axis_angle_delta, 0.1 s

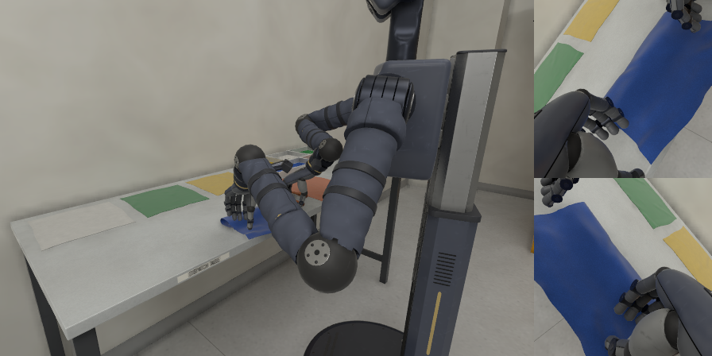R 329 -4 842, 4 0 -100, 100 3 4, 26, tips 15 26 125, 21 67 125, 4 67 125, -13 68 122, -28 70 109. L 400 191 854, -2 3 -100, -68 73 3, 51, tips 15 -14 124, 21 -80 125, 4 -80 125, -12 -80 122, -28 -81 109. Base. Camera 31 875 1211, 39 -87 -29, -91 -41 0

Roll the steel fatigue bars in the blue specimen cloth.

right position: 0.4 0.4 0.5; rotation: 0.01 -0.72 0.70 2.9; gripper: 2.6; thumb: 0.0 0.0 0.0; index: 0.0 0.0 0.0; ring: 0.0 0.0 0.0; little: 0.0 -0.1 0.0
left position: -0.7 -1.2 -0.3; rotation: -0.57 -0.57 0.60 5.9; gripper: 5.1; thumb: 0.0 0.0 0.0; index: 0.0 0.0 0.0; middle: 0.0 0.0 0.0; ring: 0.0 0.0 0.0; little: 0.0 0.0 0.0
